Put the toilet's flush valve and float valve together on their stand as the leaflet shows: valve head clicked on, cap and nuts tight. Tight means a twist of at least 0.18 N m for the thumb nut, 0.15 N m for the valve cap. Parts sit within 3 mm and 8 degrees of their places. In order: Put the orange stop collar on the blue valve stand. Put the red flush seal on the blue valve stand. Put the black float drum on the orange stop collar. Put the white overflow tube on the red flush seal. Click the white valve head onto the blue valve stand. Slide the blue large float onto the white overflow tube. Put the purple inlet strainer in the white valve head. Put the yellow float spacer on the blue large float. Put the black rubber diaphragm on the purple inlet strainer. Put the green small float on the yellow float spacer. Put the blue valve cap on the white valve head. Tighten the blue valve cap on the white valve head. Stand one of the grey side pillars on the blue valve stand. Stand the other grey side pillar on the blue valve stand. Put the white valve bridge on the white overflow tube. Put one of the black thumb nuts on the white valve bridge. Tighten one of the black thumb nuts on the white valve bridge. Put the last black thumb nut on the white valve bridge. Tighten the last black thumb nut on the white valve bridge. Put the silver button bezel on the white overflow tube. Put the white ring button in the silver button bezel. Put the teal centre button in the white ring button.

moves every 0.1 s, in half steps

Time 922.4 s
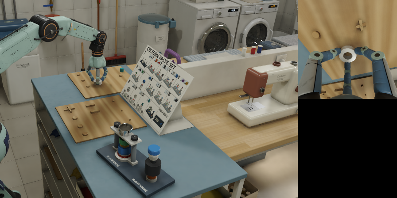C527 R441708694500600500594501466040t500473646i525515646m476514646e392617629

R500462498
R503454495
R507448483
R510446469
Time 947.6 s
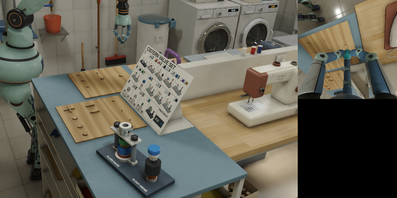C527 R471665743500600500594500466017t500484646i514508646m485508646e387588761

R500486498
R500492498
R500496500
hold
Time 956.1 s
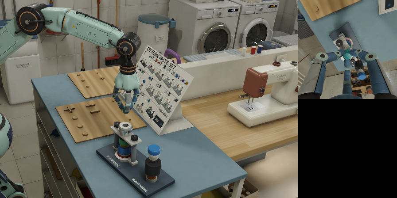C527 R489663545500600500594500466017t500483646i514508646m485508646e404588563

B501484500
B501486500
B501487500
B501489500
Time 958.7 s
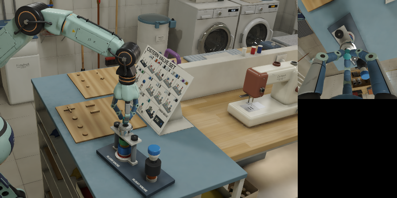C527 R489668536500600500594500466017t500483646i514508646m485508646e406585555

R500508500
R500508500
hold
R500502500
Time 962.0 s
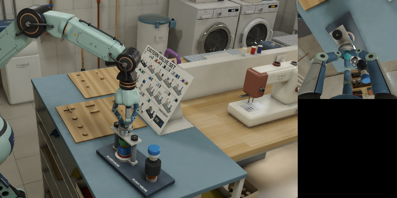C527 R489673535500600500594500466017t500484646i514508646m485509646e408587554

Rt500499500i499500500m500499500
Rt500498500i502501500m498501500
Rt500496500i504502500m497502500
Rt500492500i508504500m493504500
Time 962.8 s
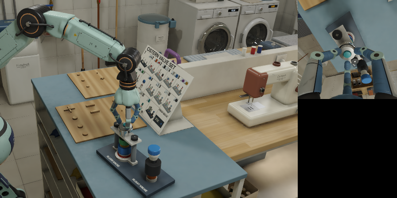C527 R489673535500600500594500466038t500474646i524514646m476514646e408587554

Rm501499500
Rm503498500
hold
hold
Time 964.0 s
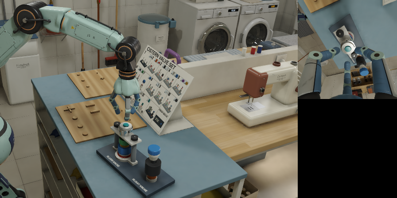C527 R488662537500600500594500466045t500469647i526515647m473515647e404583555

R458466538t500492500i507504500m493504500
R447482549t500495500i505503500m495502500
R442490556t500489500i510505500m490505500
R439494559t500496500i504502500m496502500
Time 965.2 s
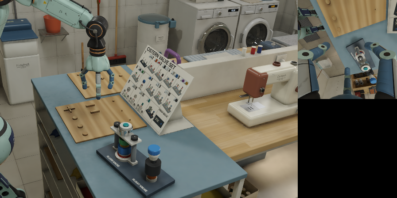C527 R458656567500600500594500466099t500442647i550529647m450529647e376564568

R480498518t500495499i505502499
R485500513t500497500m497502500
R492500509i502501500
R495500505
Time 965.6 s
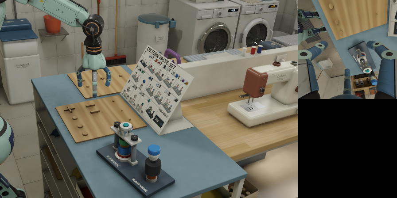C527 R455655570500600500594500466109t500437647i554531647m446531647e373563569

hold
hold
hold
hold
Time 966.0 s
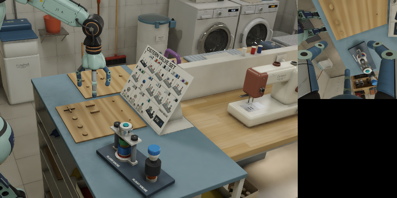C527 R454655570500600500594500466110t500437647i555532647m445532647e373563569

hold
hold
hold
hold
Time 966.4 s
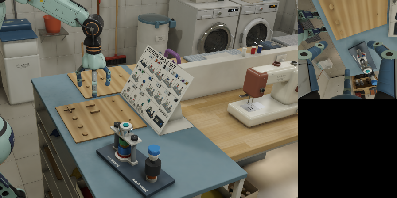C527 R454655570500600500594500466110t500437647i555532647m445532647e373563569

done
